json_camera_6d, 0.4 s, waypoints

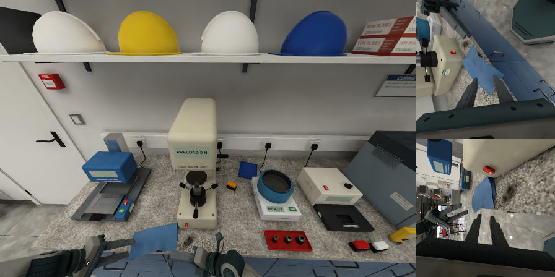R -136 508 594, -86 26 45, 45 80 41, 25. L -344 475 600, 55 36 76, -41 90 -13, 45. Camera 1658, 0 -83 -56
{"right": {"position": [-0.136, 0.508, 0.594], "rotation": [0.252, -0.549, 0.797, 0.450, 0.795, 0.406], "gripper": 0.025}, "left": {"position": [-0.344, 0.475, 0.600], "rotation": [0.730, 0.236, -0.642, -0.410, 0.902, -0.134], "gripper": 0.045}}

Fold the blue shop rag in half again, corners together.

{"right": {"position": [-0.090, 0.546, 0.590], "rotation": [0.312, -0.541, 0.781, 0.299, 0.836, 0.459], "gripper": 0.025}, "left": {"position": [-0.379, 0.527, 0.591], "rotation": [0.549, 0.467, -0.694, -0.419, 0.871, 0.255], "gripper": 0.045}}
